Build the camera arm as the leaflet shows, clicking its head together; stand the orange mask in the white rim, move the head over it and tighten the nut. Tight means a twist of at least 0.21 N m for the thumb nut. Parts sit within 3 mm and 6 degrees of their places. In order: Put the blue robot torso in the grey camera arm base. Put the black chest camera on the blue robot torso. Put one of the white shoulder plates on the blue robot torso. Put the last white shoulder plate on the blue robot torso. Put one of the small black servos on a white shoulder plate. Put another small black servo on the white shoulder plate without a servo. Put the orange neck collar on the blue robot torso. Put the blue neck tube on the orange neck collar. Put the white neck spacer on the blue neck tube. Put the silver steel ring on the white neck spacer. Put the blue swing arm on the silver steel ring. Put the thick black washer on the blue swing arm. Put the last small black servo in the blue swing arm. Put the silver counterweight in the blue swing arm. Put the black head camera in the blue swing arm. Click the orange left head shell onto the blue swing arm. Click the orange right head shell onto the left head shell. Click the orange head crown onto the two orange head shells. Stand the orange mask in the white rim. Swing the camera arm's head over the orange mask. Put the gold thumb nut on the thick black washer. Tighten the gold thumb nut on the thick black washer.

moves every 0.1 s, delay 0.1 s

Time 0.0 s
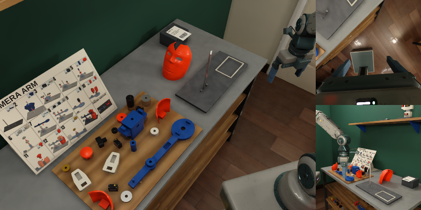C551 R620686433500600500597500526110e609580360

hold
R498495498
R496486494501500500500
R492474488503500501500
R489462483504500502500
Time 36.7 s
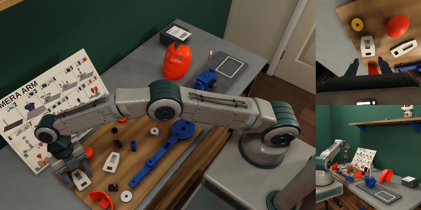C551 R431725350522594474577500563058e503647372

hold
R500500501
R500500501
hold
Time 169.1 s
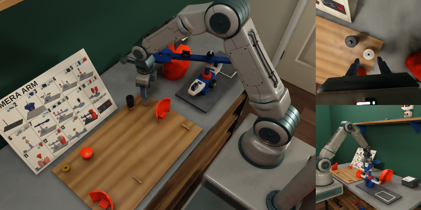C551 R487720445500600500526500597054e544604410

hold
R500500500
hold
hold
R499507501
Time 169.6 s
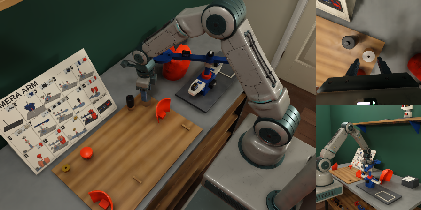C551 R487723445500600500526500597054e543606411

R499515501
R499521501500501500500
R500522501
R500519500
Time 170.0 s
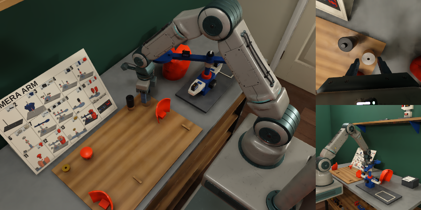C551 R487728445500600500526500597054e541608412

R500513500
R500506500
hold
R500500500
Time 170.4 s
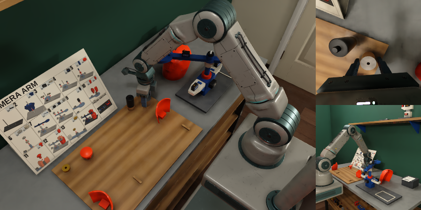C551 R487734445500600500526500596054e538611414

R500500500500500500460
R500500500500500500460
R500500500500500500460
R500500500500500500490
R500499500500500500490
R500493500500500500490
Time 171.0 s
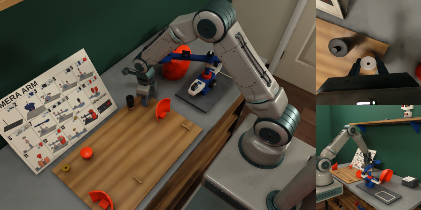C551 R487734445500600500526500596043e538611414

R500485500
R500476500
R500471500
R500474500
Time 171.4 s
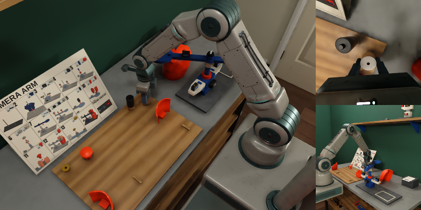C551 R487728445500600500526500596043e540609413

R500481500
R500490500
hold
hold
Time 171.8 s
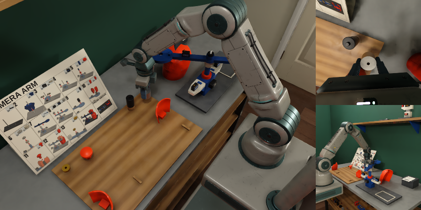C551 R487721445500600500526500596043e543605411

hold
R503489500
R508480499
R522475497500499500500
R537477494
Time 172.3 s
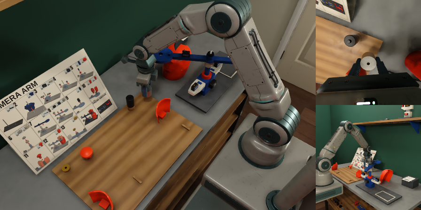C551 R489717445500600500526500596043e546603409

R548477493500499500500
R552477492500499500500
R553478492500498500500
R553478493
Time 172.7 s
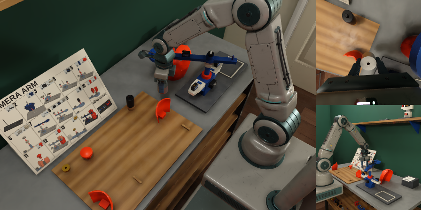C551 R508708442499600500525500597043e560593403

R553477494
R552477496500499499500
R552476500500498499500
R551475504500498500500
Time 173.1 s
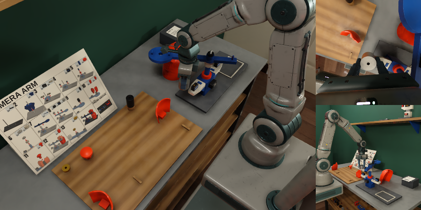C551 R529699439500600500523500597043e576586393

R550473509499498500500
R548472514
R546472521500498499500
R543471526
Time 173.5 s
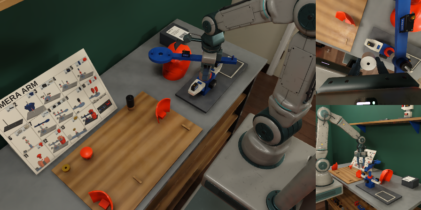C551 R549689443499600499521501598043e588583382

R540471530500498500500
R537471533500498500500
R535473533500498500500
R532477530
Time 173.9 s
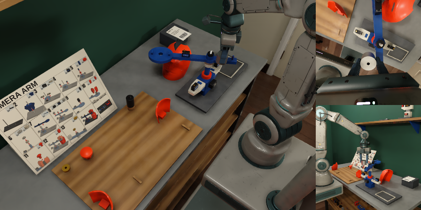C551 R565678455499600500518501598043e592583379

R522492520500499500500
R511506511
R503509503
R501503501
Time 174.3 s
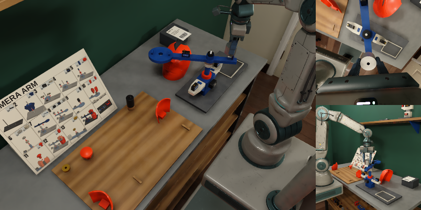C551 R573676462499600499516501599043e591583383

hold
hold
hold
R502499499500500499500
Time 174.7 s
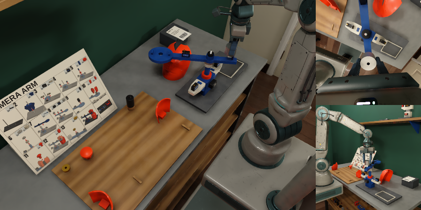C551 R573676462499600499516501599043e591583384

R505500499
R508500499
R509500499500500499500
R507500499
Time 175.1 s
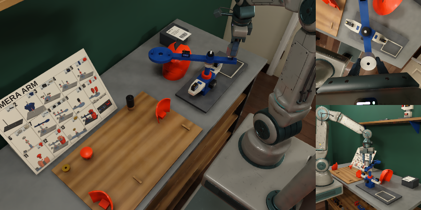C551 R575677462500600499516501599043e591583383

R505500499
R503502500
R502504500
R500506500
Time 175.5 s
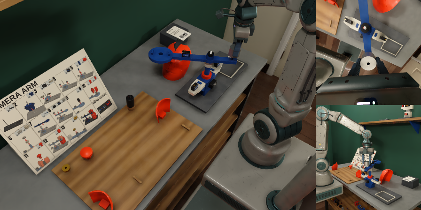C551 R577678461501600499516500599043e591583383

R500506500
R500506499
R500505500
R500503500
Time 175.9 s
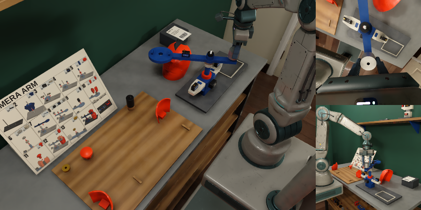C551 R577681461501600499516500599043e591583384

hold
hold
hold
R500502500
R500505500
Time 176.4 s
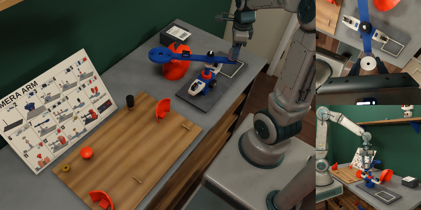C551 R577682461501600499516500599043e591583385

R500508500501500502500
R501508500501500503500
R501505499
hold
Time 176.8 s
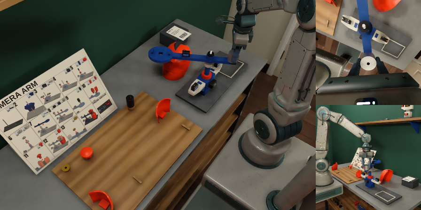C551 R577685461499600500516500599043e590583386

hold
R500501500500500500514
R500500500500500500510
R500500500
hold
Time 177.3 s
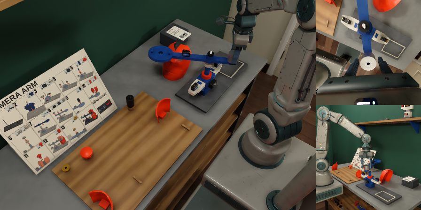C551 R577685461498600500516500599057e590583386

hold
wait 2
R500490500
R499478500
R495464499
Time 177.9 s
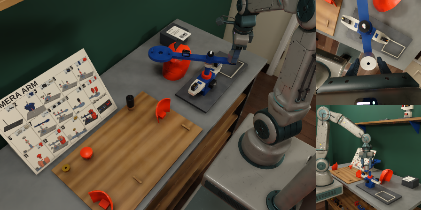C551 R577684461499600500516500599053e591583385

R488458497
R473465494
R458480491500501500491
R448500489499502500500
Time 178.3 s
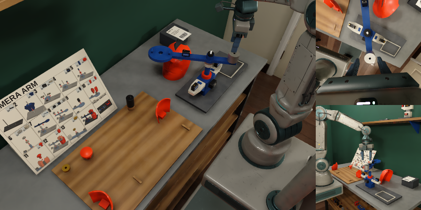C551 R572669460498600501517500599053e593583379

R447513488
R448521488500502500500
R448522488500502500500
R448522488
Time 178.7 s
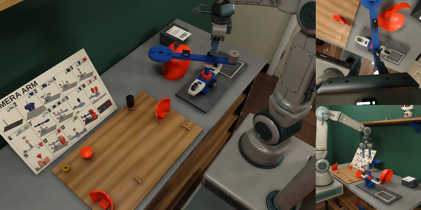C551 R551672456499600500519500598044e589583382

R448521488500501500500
R448521488500502500500
R448521487
R448522488
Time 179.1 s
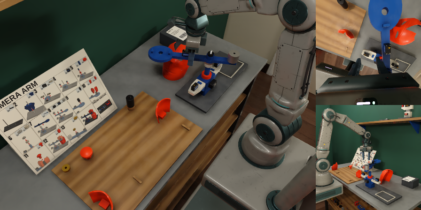C551 R530681451500600500521500598044e580585390

R448522488500501500500
R448522488500502500500
R448522488500502500500
R448521488500502501500
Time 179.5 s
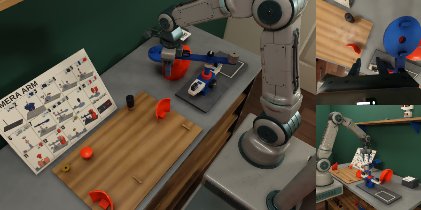C551 R508690446500600500523500597044e568589398

R448521488500502501500
R449521488
R449522488500501500500
R452523489500501500500
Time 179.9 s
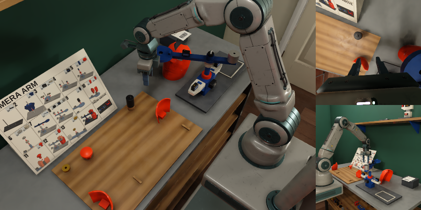C551 R487699442500600500526500597044e553596403

R457523490500502500500
R472522493
R487519497
R498512500
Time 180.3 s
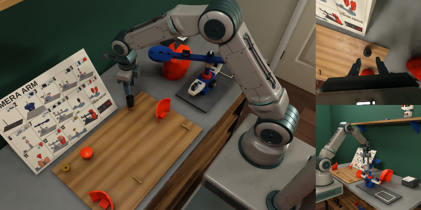C551 R470708438501600500528500596044e539606406

hold
hold
hold
hold
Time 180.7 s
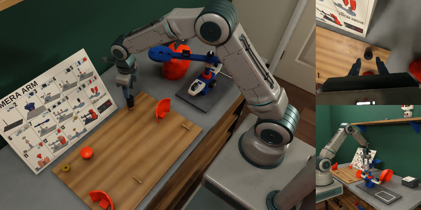C551 R470711438500600500528500596044e538607406

R500510500
R500521499
R501530499
R501531500501500500500
R501526500
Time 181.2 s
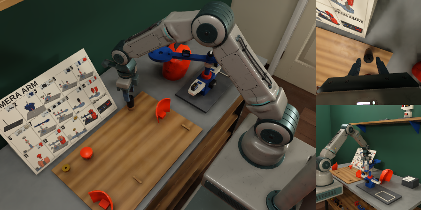C551 R470718438500600500528500596044e535610407

R500519500
R500510500
hold
hold
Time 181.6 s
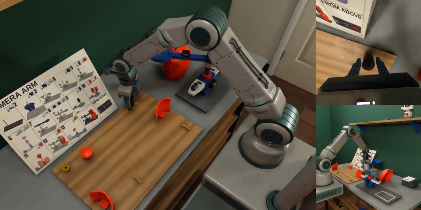C551 R470726438500600501528499596044e532613409

R500499500500500500460
R500499500500500500460
R500500500500500500460
R500500500500500500490
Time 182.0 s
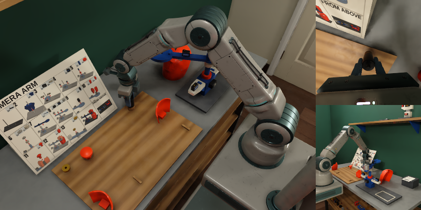C551 R470726438500600501528499596033e532613409

R500499500500500500490
R500493501500500500490
R500486500
R500477500
R500473500
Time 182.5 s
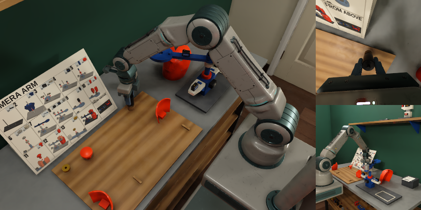C551 R470723438500600501528499596033e533612408

R500476500
R501483500
R500491500
hold
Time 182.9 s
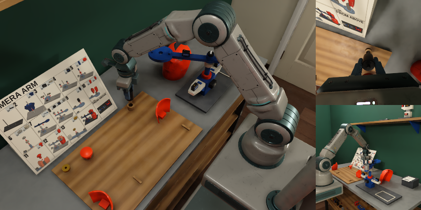C551 R470714438500600501528499596033e536608406

hold
hold
R501490500
R501477500
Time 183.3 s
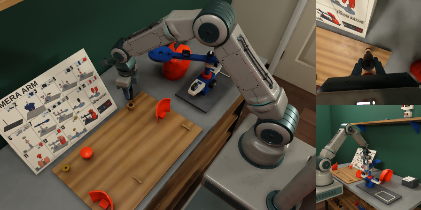C551 R470714438500600501528499596033e537608406

R501461501
R501452502
R506446508500499500500
R512446514500498500500
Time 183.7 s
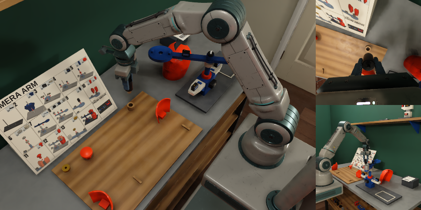C551 R470698438500600501528499596033e541604404

R521452523499498500500
R527460529499497500500
R533470536500497500500
R536477540500496500500
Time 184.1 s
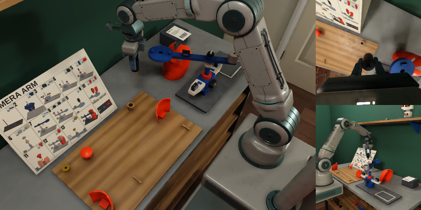C551 R479679448500600500524500597033e551598404

R538483542500496500500
R538486543500496500500
R537488541500496500500
R534491537500497500500
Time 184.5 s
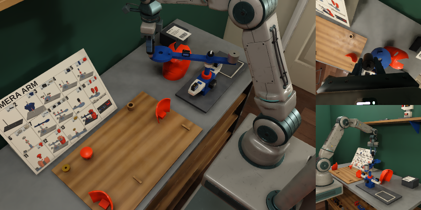C551 R495672465499600500519500598033e559595407

R523501525501498500500
R512511512
R503512503
hold
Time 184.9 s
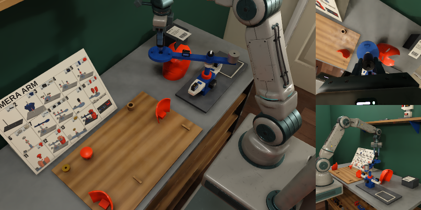C551 R503674473499600501516499599033e562595410

hold
hold
R500500499
R501501498
R501501498
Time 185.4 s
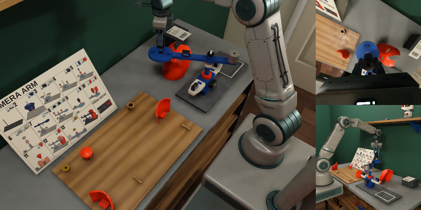C551 R503674473499600501516499599033e562596411

R501502498
R500503499
R500505499
R500507500
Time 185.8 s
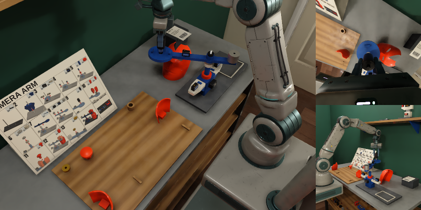C551 R503675473499600501516499599033e562595410

R500509500
R500509500
R500508500
R500505500
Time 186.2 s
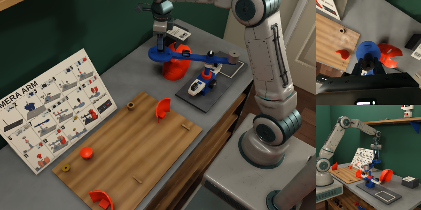C551 R503679473500600501516499599033e562596411

hold
hold
hold
R500502500
R500506500
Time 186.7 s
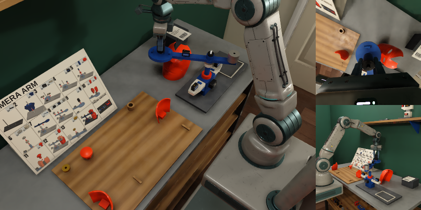C551 R503680473499600501516499599033e561596411

R500508500
R500507500
hold
hold
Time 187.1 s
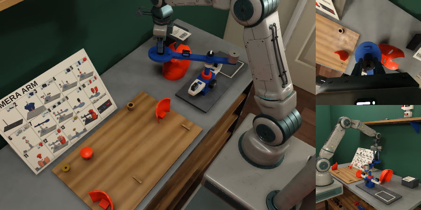C551 R503682473499600501516499599033e561596412

hold
R500500500501499500514
R500500500501499500510
R500500500500500500500
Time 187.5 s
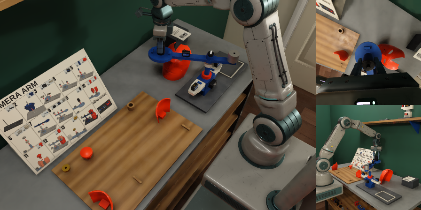C551 R503683473499600501516499599046e561596412

hold
hold
hold
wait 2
R500490500
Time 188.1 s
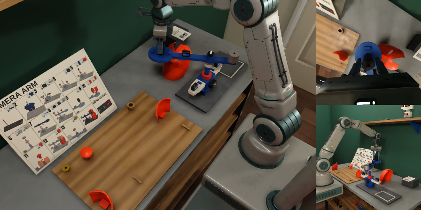C551 R503683473499600501516499599043e561596412

R500479499
R499464497
R497459491500501500500
R491472475500503500500
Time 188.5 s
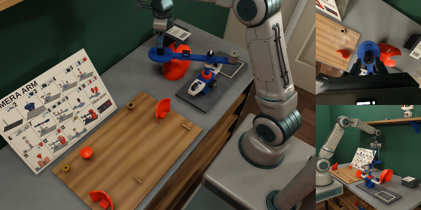C551 R503673472499600501516499599043e562595410

R486492458500505500478
R483508448499505500500
R483512447499505500500
R483514448500506500500
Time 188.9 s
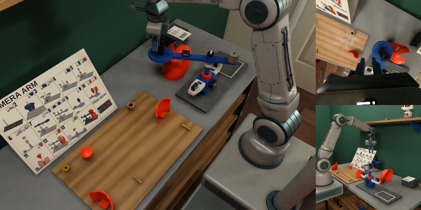C551 R497670455499600501522499598021e564592402

R482514448500506500500
R482514447500506500500
R483514447499506500500
R483514447499506500500
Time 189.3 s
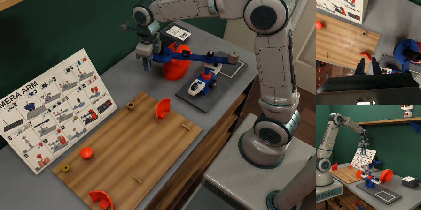C551 R490676434499600501530499595021e564590395

R483513448499505500500
R482514448500505500500
R483514448500506500500
R482514447500506500500
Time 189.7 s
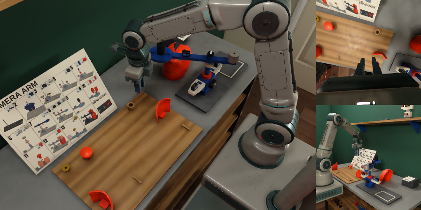C551 R482682413499600501538499593021e561589389

R483514447499506500500
R482514448499505500500
R483514448499505500500
R482514447500505500500
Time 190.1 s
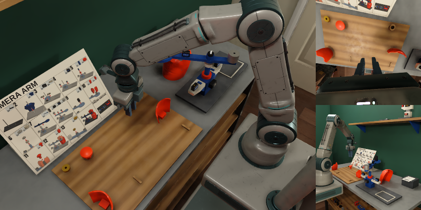C551 R475687392500600501545500589021e555591385

R482514447500506500500
R482514448500506500500
R483514448499506500500
R483513448499506500500
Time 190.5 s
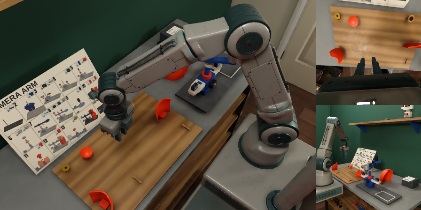C551 R468693370500600501552499585021e547595379

R483514448500506500500
R483514448500505500500
R483514448500505500500
R484515451499505501500
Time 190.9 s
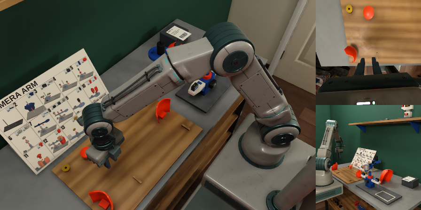C551 R460699349501600501559499581021e537601371

R486516457499505501500
R491518473
R496518489500501500500
R499512499
